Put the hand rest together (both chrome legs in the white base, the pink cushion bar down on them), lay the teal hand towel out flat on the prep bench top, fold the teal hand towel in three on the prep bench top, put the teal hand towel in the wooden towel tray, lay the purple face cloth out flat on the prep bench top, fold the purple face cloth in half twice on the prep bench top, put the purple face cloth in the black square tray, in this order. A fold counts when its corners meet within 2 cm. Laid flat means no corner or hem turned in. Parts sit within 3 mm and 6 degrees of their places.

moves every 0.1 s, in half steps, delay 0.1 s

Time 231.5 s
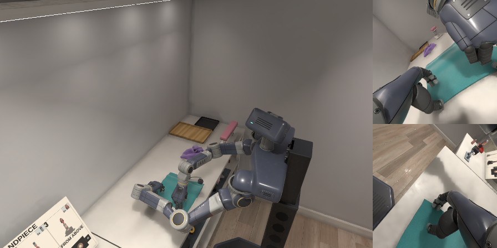C530 R501789509513596524455527415042t515519624i524576626m506576625r490540566l479539559e552742579 L464788527513596525455528415040t515481625i524425625m507425625r490460566l479461559e499743443

R498504491500500500500m500500501 L495508486t500509500
R491502478499500501500 L490508474496500501500
R485502468497500503500i501503501 L485510465494500503500e496490490
R479502459494500503500 L480508456494498503500
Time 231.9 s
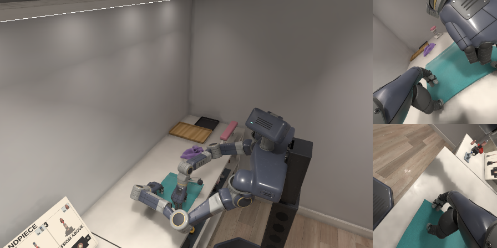C530 R500789507512596523455526415040t515519624i523575625m506574626r490540566l479539559e551742577 L463789524512596524455527415040t515481624i524425625m507425625r490460566l479461559e499743442

R480502454494500503500 L476506452494498503500
R478504452496500504500e485490465 L476506449494500503500
R477506454494500505500 L477506448494500503500
R478506452493500504500 L480506448493498504500
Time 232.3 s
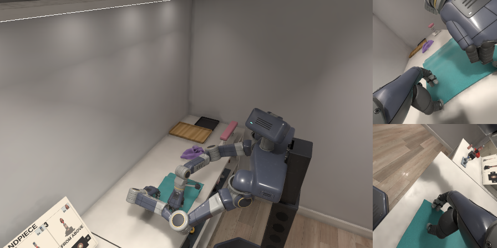C530 R495789497510598519454522414040t515519624i524574626m506574626r490540566l479539559e548741570 L458789515510597520454522414041t515482624i524425625m507425625r490460566l479461559e498740439

R477504451494500503500i500503500m500501500 L480506451491498502500t501507501
R477504451496500504500 L479504449493500501500t501506501
R479504449496500504500 L477502448494500503500
R478502452493500504500 L477502448493500504500t500504500e495482491
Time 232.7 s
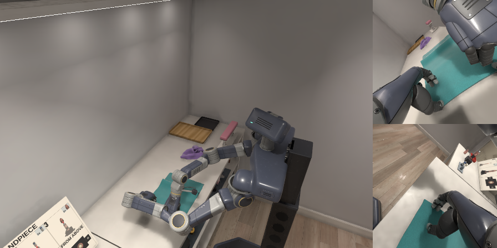C530 R489790486508599515454517413040t515519624i524574625m506574625r490540566l479539559e545740561 L453789504508599515455517413043t515484625i524425625m507425625r490460566l479461559e498738436

R480502454493500504500m501502500 L476504449493498504500t500503500
R480502454494500503500i500504500 L474502451494498503500t500502500
R480502454496500504500 L478502452494500503500
R481504458496500504500 L481502458494500503500t500501500
